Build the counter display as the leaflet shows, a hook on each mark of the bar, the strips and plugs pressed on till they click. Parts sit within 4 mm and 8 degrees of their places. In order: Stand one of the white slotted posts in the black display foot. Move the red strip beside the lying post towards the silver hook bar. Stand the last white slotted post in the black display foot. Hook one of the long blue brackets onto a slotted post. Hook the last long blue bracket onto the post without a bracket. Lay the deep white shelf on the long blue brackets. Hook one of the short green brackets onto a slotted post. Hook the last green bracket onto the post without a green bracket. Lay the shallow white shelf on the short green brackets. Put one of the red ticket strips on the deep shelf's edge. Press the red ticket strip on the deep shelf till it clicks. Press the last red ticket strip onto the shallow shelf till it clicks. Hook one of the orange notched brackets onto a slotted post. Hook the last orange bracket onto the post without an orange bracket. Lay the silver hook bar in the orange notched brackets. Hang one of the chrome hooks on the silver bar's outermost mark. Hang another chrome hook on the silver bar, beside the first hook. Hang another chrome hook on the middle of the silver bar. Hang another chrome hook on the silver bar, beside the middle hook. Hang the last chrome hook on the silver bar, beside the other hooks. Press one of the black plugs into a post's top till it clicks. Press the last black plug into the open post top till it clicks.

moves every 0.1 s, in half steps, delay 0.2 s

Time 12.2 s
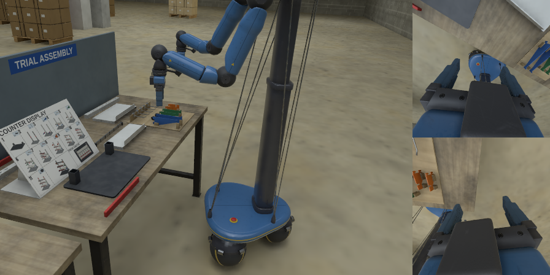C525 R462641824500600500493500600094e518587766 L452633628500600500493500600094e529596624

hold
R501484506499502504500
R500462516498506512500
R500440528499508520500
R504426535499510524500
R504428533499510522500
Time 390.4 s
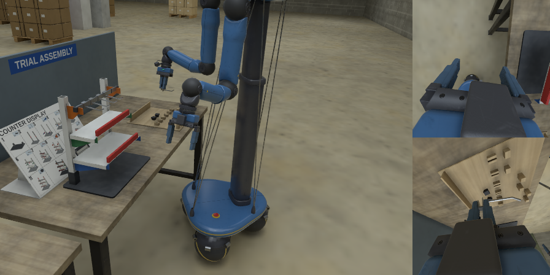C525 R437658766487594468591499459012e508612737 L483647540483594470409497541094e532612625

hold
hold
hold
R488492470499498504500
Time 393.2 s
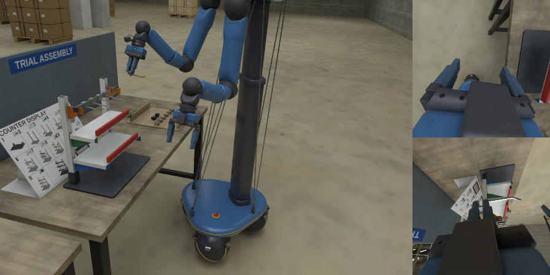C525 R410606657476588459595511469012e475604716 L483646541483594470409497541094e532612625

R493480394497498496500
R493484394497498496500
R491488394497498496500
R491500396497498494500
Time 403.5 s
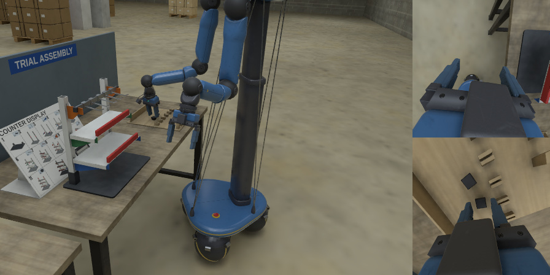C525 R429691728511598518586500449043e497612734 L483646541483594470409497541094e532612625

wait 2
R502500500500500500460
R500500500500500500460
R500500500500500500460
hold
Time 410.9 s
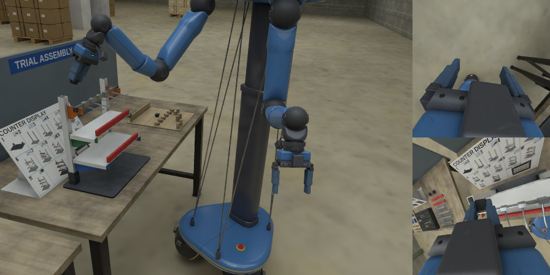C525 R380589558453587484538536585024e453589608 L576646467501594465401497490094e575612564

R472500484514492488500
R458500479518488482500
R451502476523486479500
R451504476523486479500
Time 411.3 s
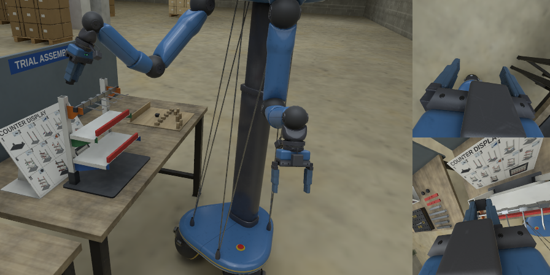C525 R375590556460591489537527589024e449584606 L576646467501594465401497490094e575612565

R455508474521486480500
R465510475516488484500
R478510479512492487500
R492506487507496495500
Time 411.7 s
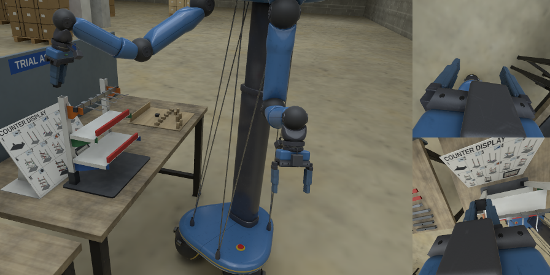C525 R365591550476597502530505595024e437565598 L576646467501594465401497490094e575612564

R499500494502498498500
hold
hold
R512502498495500509500
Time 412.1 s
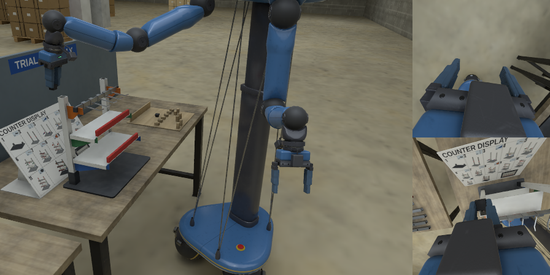C525 R363593548481598506527500596024e434555594 L576646467501594465401497490094e575612564

R527506491490500519500
R540508487485498524500
R544508487485498526500
R531514494490500519500
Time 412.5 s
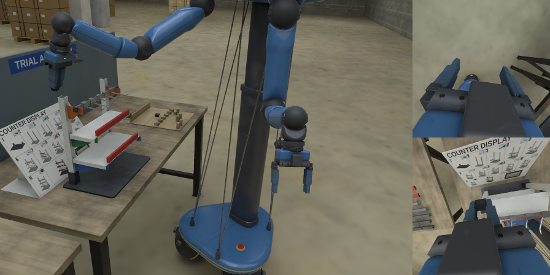C525 R367593547471596500526508596024e438563595 L576646467501594465401497490094e575612564

R516520498495500509500
R504520499
R498516498
R500510500
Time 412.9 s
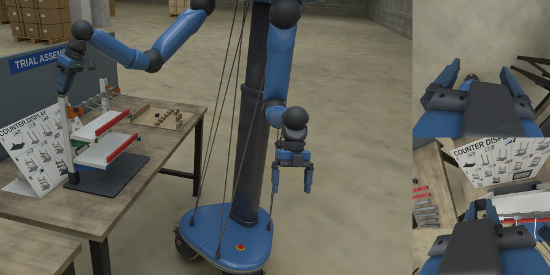C525 R373597545460592493524517595024e447577599 L576646467501594465401497490094e575612564

R506506503
R509502505
R511502507500500498500
R505502505505500489500
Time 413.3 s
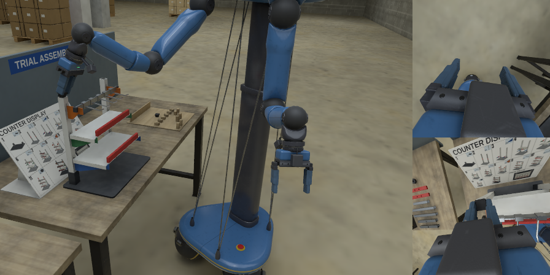C525 R373598545460591493524518595024e448579599 L576646467501594465401497490094e575612564

R502502502513500477500
R500502500515500476500
R500504500513500477500
R498504498510500483500
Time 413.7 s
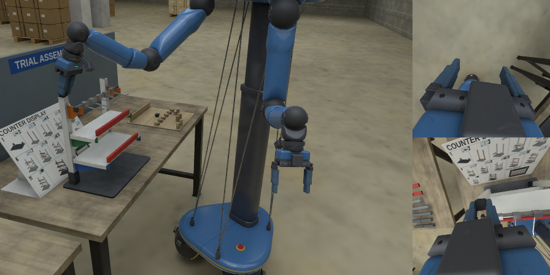C525 R373599545469595498526510596024e446575598 L576646467501594465401497490094e575612564

R498504498508500487500
R498502498
R498502500
R498502500
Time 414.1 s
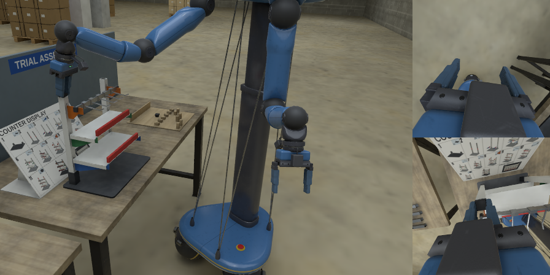C525 R372600545480598505526500596024e440565594 L576646467501594465401497490094e575612564

hold
R500500500
hold
R500500500
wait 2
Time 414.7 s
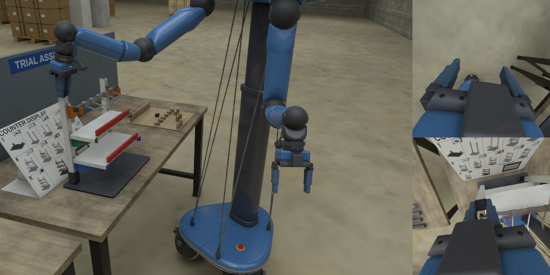C525 R372601545480598505526500597024e440565594 L576646467501594465401497490094e575612564

R500498498
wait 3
R500502500
R500508500
R500510500
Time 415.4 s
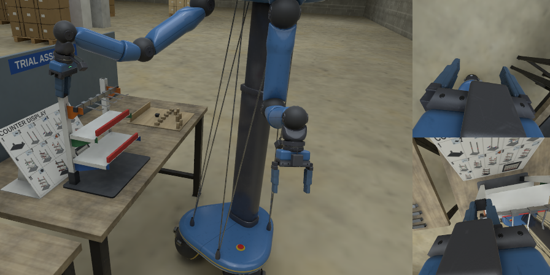C525 R372600545480598505526500596024e440564594 L576646467501594465401497490094e575612564

R500508500
hold
hold
R498502500500500500519
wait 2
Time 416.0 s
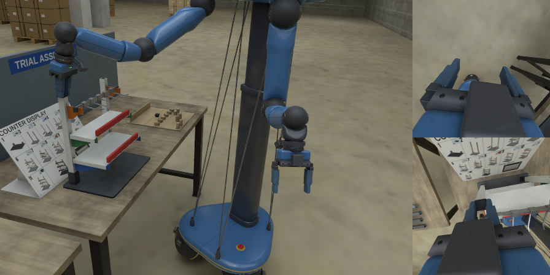C525 R372601545480598505526500596024e440565594 L576646467501594465401497490094e575612564

hold
hold
hold
R502486500
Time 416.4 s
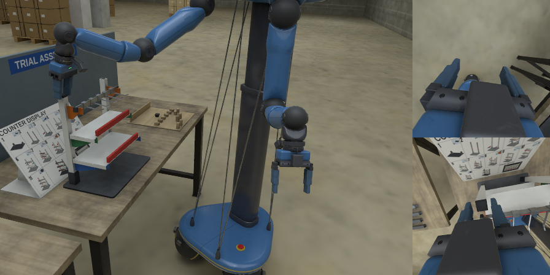C525 R372601545480598505526500596043e440565594 L576646467501594465401497490094e575612564

R504466501500500498500
R496460518500502500500
R480472550499508506500
R466490578501514510500
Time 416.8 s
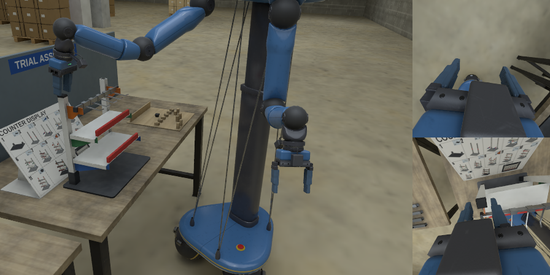C525 R372597545480598505526500596043e440564594 L576646467501594465401497490094e575612564

R459506598500516512500
R459512604500516512500
R463514604500516512500
R465514602500516512500
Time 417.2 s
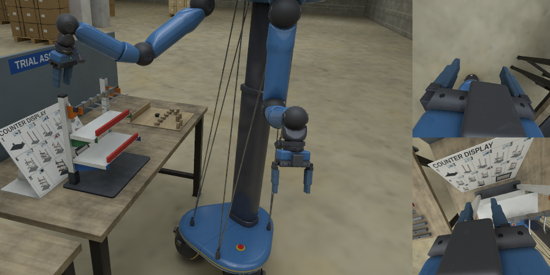C525 R365596563473596507536503593043e438570601 L576646467501594465401497490094e575612564

R469516603500516512500
R472518605501516510500
R478520606499516510500
R482522607499518510500
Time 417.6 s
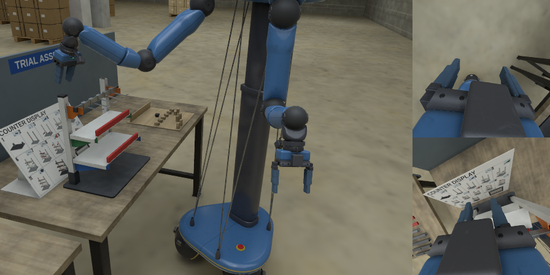C525 R357599588465593511548507588043e439582616 L576646467501594465401497490094e575612564

R485524605499518508500
R489524603497516508500
R493528602497516508500
R501530603497516508500
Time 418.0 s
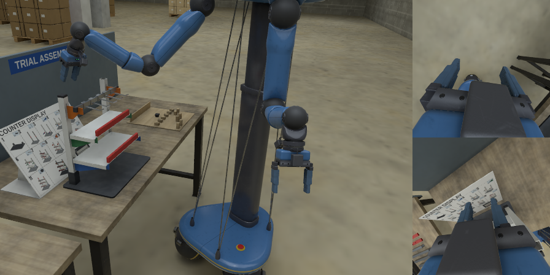C525 R353604609462591514557512581043e441588625 L576646467501594465401497490094e575612564

R505528603497518506500
R509526604497518506500
R513528602497516506500
R519532601496516503500
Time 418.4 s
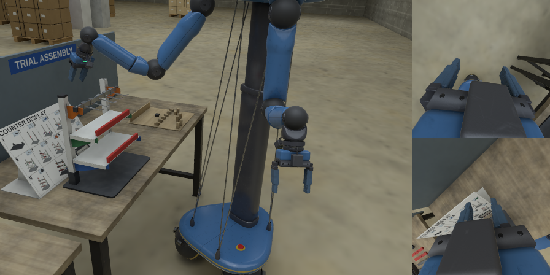C525 R354610631459590516566517573043e446594636 L576646467501594465401497490094e575612564

R522534600496518503500
R528536598496518501500
R534538597496516501500
R536540595496516501500
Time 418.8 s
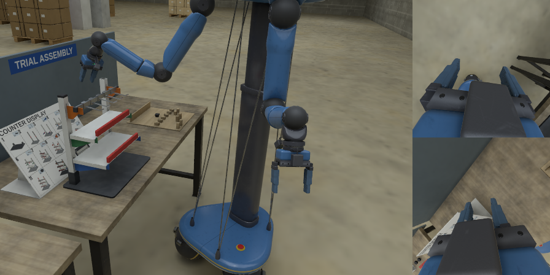C525 R358618654458589519574521563043e453600645 L576646467501594465401497490094e575612564

R537542591494518499500
R541542590494518499500
R545542586496518498500
R550544583496518498500
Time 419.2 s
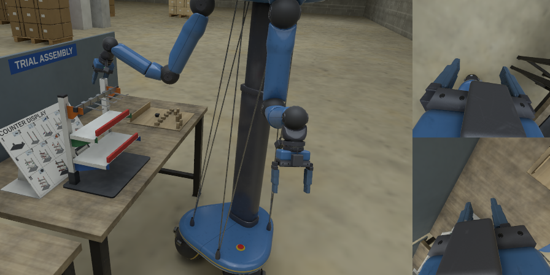C525 R366627675461590520582524552043e461604653 L576646467501594465401497490094e575612564

R552546581494518497500
R554546580495516495500
R558544580497516496500
R561544576497518496500
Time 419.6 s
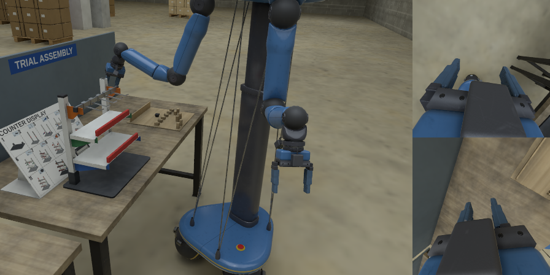C525 R377637693465591521588524540043e469607657 L576646467501594465401497490094e575612564

R563546573495518493500
R566546571495518491500
R568546567495518489500
R570548565495518489500
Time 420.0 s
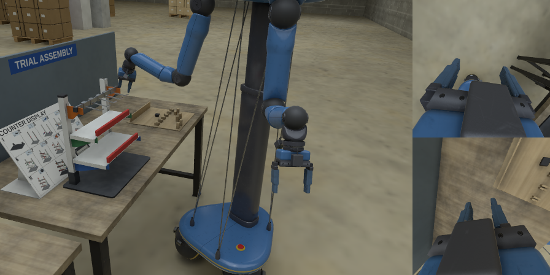C525 R393648712473594521594521525043e477609661 L576646467501594465401497490094e575612564

R573550564497520490500
R575552560497520490500
R578554556496518487500
R580556555498518486500
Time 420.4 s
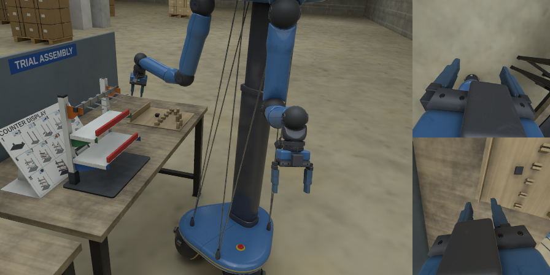C525 R407658724483596521598515512043e479609663 L576646467501594465401497490094e575612564

R580556555498520484500
R571550547498518486500
R556538535499514490500
R536524521501508492500
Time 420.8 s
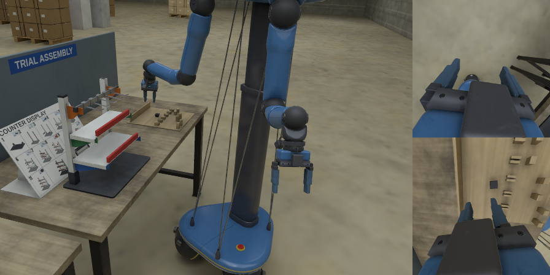C525 R424670736496598520600504498043e481609666 L576646467501594465401497490094e575612564

R515508508501504496500
hold
hold
hold
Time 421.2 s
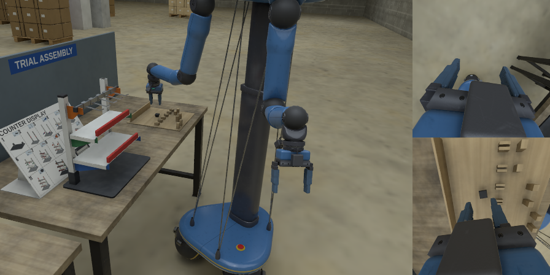C525 R430675740501598520600500492043e481609668 L576646467501594465401497490094e575612564

R503524504
R507546507500502500500
R507552507500504500500
R505546507
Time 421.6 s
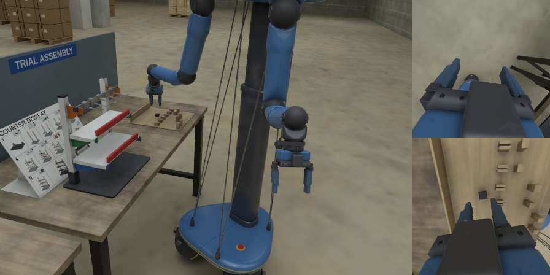C525 R431678740502598520600500492043e481608669 L576646467501594465401497490094e575612564

R503538504
R502534500
R500532500
R500528502
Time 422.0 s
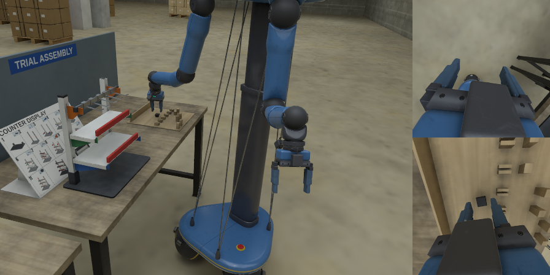C525 R432689742502598520600500491043e479607671 L576646467501594465401497490094e575612564

R500516502
hold
hold
hold
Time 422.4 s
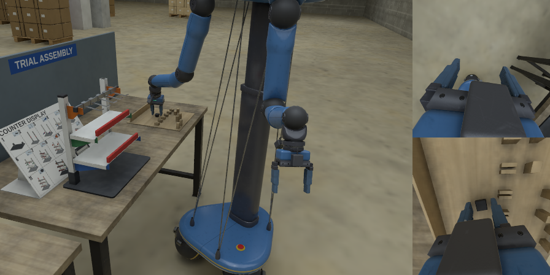C525 R432693742502598520600500491043e478607673 L576646467501594465401497490094e575612564

R500498498500500500460
R500498500500500500460
R500500500500500500460
hold
R500500500500500500464
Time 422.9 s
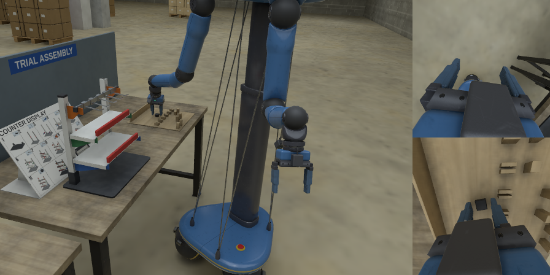C525 R432693742502598520600500491043e478607672 L576646467501594465401497490094e575612564

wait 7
R500500502
hold
hold
hold
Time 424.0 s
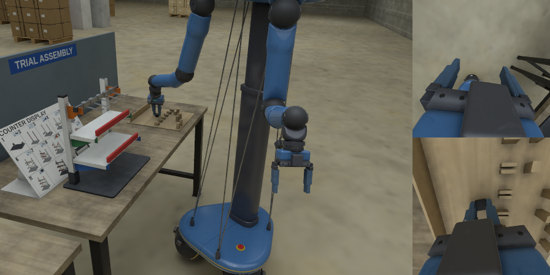C525 R432693742502598520600500491024e478607673 L576646467501594465401497490094e575612564

R502478500
R502454500
R500432498
R499420492500498498500
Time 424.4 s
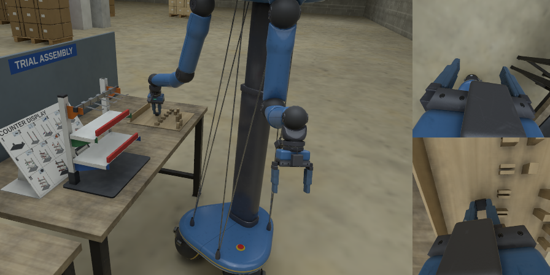C525 R432690742502598520600500491024e479607672 L576646467501594465401497490094e575612564

R491428463500490498500
R482446433500482500500
R479460415500478500500
R478468406500476500500
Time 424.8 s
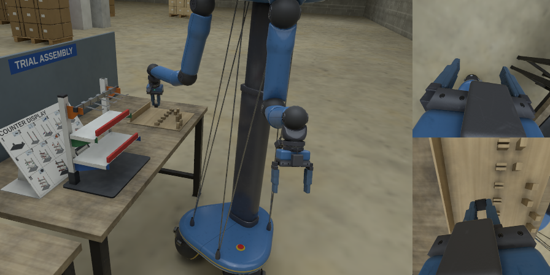C525 R431674736501598520600500496024e482609667 L576646467501594465401497490094e575612564

R476470402500476500500
R476470402498476500500
R476470406498476500500
R475470408498474500500
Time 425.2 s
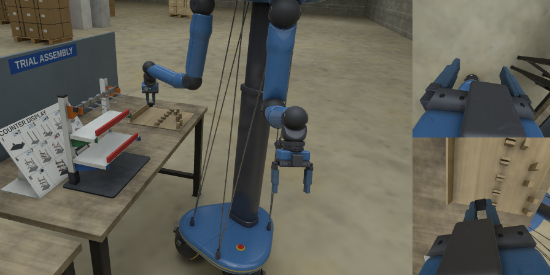C525 R426666716497598521599500513024e490612656 L576646467501594465401497490094e575612564

R477470408498474500500
R479472411500476500500
R483478425500482500500
R487484444498486500500
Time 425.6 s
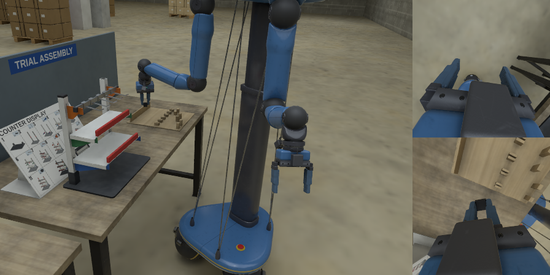C525 R421660696494598520595500532024e495612651 L576646467501594465401497490094e575612564

R494492471
hold
hold
R500500500
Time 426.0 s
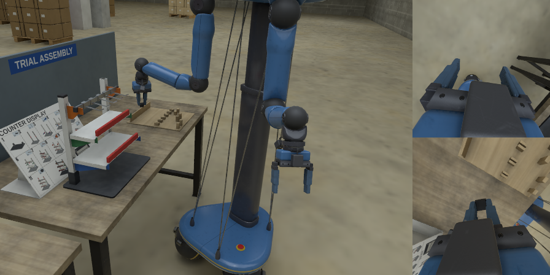C525 R418657686492598519592500539024e497612649 L576646467501594465401497490094e575612564

hold
B496499497
B486497487
B472495475
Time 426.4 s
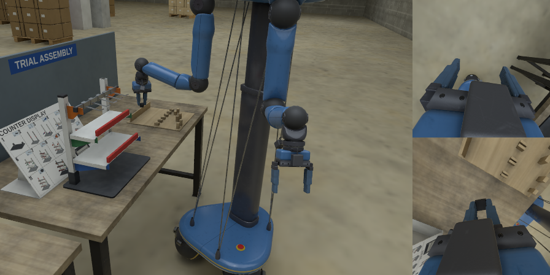C525 R418657686492598519592500539024e497612649 L576646467501594465401497490094e575612564

B459493463
B449491455
B444491451
B444491450
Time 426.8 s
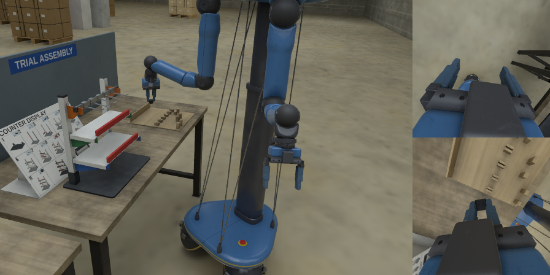C525 R432657709494598520595499531024e506612662 L569647476498594466400497499094e577612572

B449492454
B458493462
B471495472
B485497485
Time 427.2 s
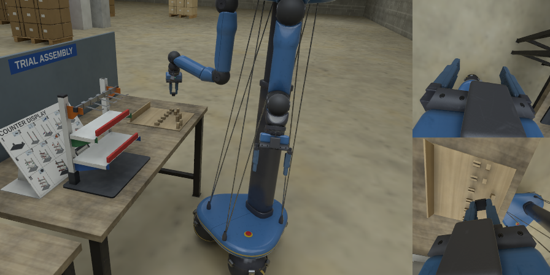C525 R461657746496598519599500517024e526612688 L563646496493594466401497513094e584612588

hold
hold
hold
hold
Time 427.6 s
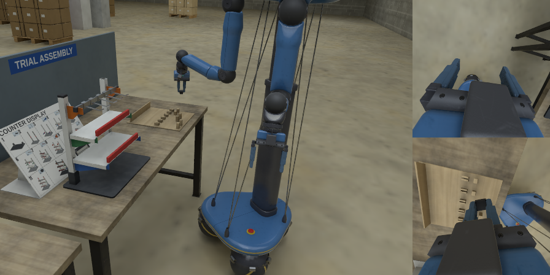C525 R468657753497598520599500513024e534612696 L561646499492594466401497517094e586612594

hold
hold
hold
hold
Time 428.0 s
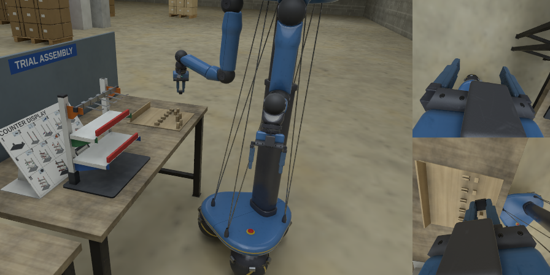C525 R468657753498598520599500513024e534612696 L561646499492594466401497517094e586612593

hold
R469494492500494500500
R437486486500488500500
R416480481500484500500
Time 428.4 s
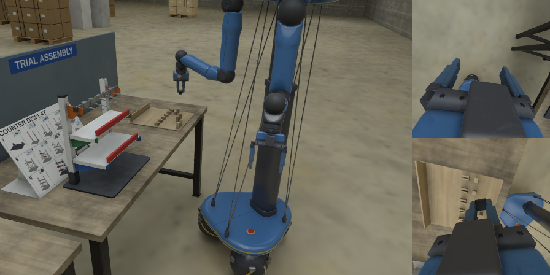C525 R467657753498598520599500514024e534612696 L561646499492594466401497517094e586612594

R402476477500482500500
R399472471500482500500
R402468465498480500500
R407466456498480502500
